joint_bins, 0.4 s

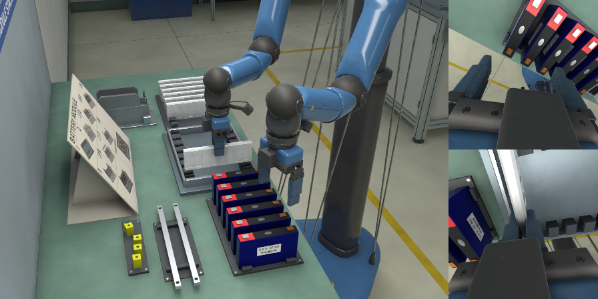R joints -28 20 82 0 -101 48, 501 5 94, 0 0 -100, -35 -94 0, 14. L joints 16 29 85 0 -115 -16, 574 360 198, 0 0 -100, 0 -100 0, 94. Torso joints 832. Base. Camera 1218 1067 895, -48 -70 -53, -82 57 0

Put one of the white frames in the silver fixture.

127 130 124 128 130 129 18 128 128 127 128 129 128 255 128 128 128 128
